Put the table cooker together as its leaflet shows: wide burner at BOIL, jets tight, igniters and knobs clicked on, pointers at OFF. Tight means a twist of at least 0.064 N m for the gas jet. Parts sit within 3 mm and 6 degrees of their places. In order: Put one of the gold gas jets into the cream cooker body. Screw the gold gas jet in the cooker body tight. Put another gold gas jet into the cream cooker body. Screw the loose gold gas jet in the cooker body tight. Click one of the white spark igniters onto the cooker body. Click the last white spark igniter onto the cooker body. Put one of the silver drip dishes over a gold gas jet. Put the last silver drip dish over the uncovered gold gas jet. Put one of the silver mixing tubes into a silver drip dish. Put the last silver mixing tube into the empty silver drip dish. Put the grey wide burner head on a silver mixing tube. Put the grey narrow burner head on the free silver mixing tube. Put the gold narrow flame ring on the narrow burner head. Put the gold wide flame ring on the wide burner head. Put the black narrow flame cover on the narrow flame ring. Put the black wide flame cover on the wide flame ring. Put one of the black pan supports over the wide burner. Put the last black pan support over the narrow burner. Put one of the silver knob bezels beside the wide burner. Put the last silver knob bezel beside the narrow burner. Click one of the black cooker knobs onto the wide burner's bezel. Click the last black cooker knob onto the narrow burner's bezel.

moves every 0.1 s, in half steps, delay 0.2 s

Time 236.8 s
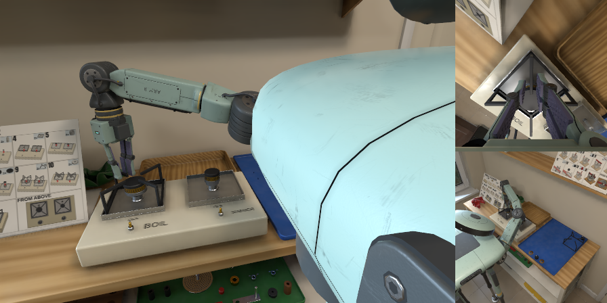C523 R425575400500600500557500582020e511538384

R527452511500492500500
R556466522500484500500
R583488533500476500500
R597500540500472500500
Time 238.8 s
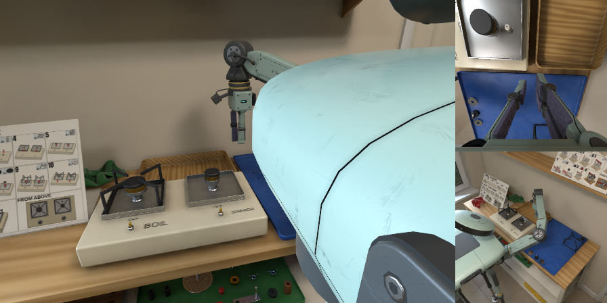C523 R510567435499600500474500597018e579542388

R603504541500472500500e543500478
R603500541500470500500e535488474
R600498541502470499500e529492478
R600500541502470499500
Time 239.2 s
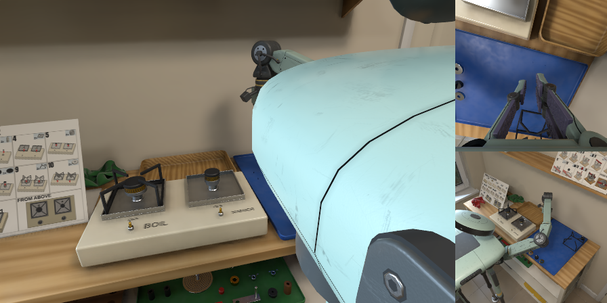C523 R531567444499600500454500589018e589542384

R599502542501472497500
R601504542499472498500
R599508542500472500500
R595518540502474499500
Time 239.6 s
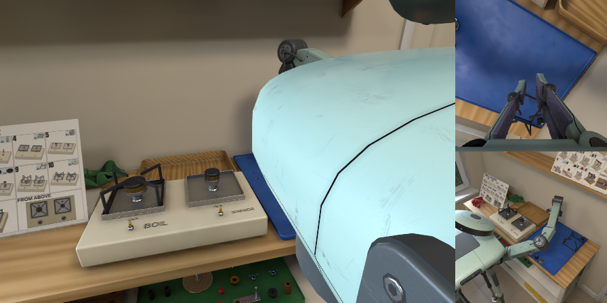C523 R552567452500600500436500577018e594542381

R597528540502476499500
R594534538502478499500
R587538535502478499500
R560548527501484497500
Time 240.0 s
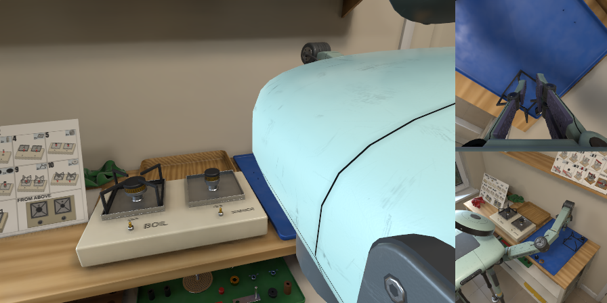C523 R573570461499600499423500564018e595545381

R529556514501492497500
R509552506
R504538502
R500520500
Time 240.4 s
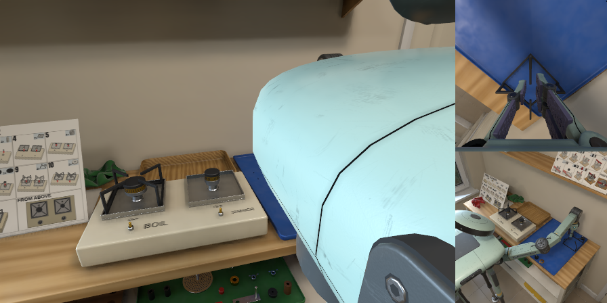C523 R586580466500600499416500554018e596550382

hold
hold
hold
R500506500500500500495
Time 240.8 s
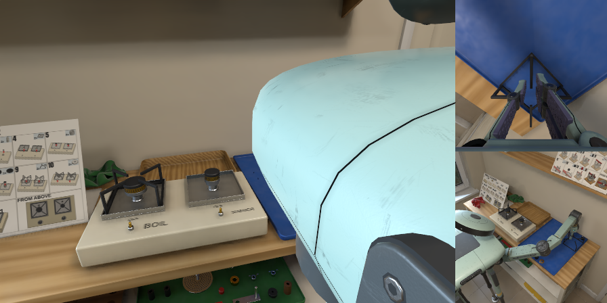C523 R587586466500600500416500554018e599552381

R500516500
R500522500
R500522500
R498520501
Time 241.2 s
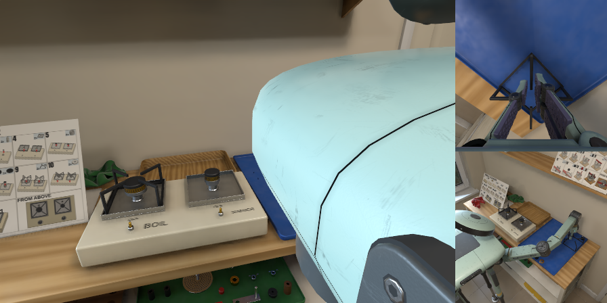C523 R587588466500600500416500554013e599553381

R499518503
hold
R500504500
R499500498500500500487
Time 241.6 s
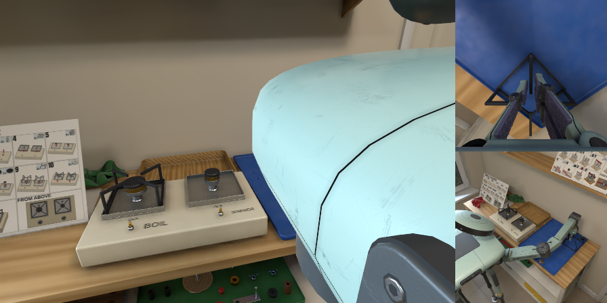C523 R587592467500600500416500554013e600555381

hold
R500500500
hold
hold
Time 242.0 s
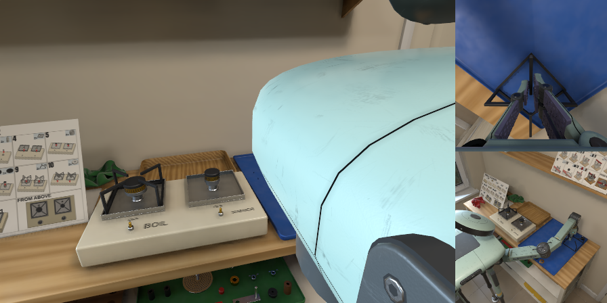C523 R587592467500600500416500554006e601556381

hold
hold
hold
hold
